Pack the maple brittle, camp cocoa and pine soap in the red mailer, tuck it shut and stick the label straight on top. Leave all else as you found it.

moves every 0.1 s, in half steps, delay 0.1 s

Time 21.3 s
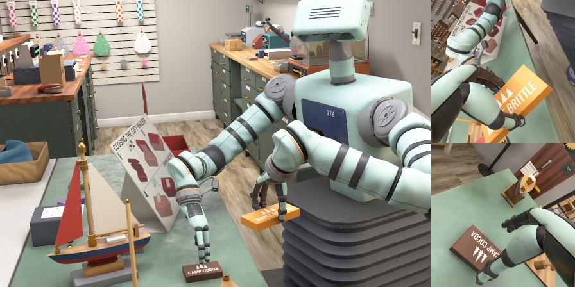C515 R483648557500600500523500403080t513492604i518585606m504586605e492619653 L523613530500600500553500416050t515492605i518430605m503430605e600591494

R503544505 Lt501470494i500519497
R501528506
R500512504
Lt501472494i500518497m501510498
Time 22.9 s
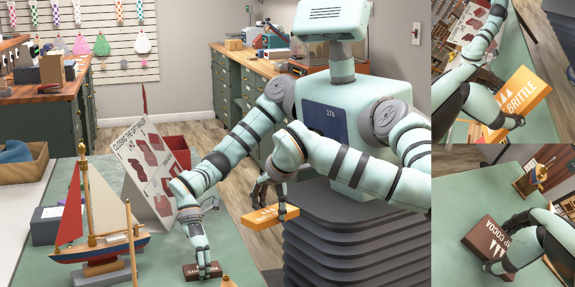C515 R483659558500600500523500403052t513507605i518571606m504571605e495624653 L523613530500600500553500415050t515492605i516429605m503430605e600591494

R502476504t502537490i499476496m500484497 L494500516498502501500
R501440502i500475495m500483496 L482506536498506501500
R499412503e481460465 L479506539500506500500
R500400504t503536490i500477495m501484496 L489502523
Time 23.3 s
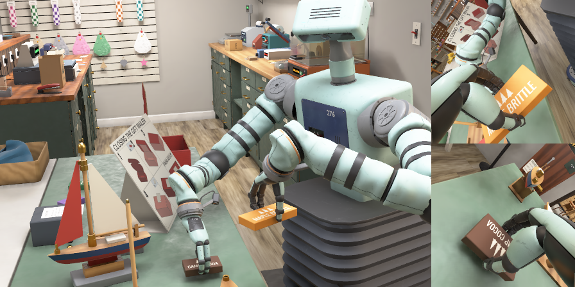C515 R483650557500600500523500403050t513509605i518571605m503571605e492620653 L521614534500600499551499414050t515492605i516429605m503430605e595593495

R503398505t502533492i499479497m501486497 L498498510
R506400508t502530494i499483498m501487498
R507420519500502500500t502526495i499485498m500489498
R507452532t501524496i500486499
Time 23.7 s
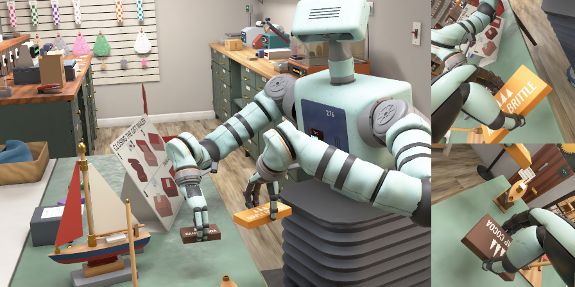C515 R484629558499600500523500403050t513508605i518571605m504571605e486610653 L520614536500600500551500414050t515492605i516429605m503430605e594593495

R508474545499502498500t501523496i500487499m500490498
R511484555t501524496i500486499m500489498
R514484560499502498500t501526495i499484498m500488498 Lt500473495
R516484561502504499500t502529494i499482498m500487498
